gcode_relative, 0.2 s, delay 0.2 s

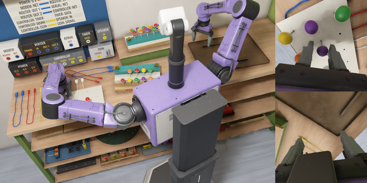R 441 -439 171, 0 0 -100, -90 -44 0, 94. L 541 417 71, 0 0 -100, 68 -74 0, 38. Base. Camera -591 426 1159, 64 -25 -73, -46 -89 -9

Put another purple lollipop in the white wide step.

T1 G91 G1 X0.0 Y0.0 Z0.0 A0.0 B0.0 C0.0 S94.0
T2 G91 G1 X0.2 Y-0.1 Z1.8 A0.0 B0.0 C0.0 S20.4
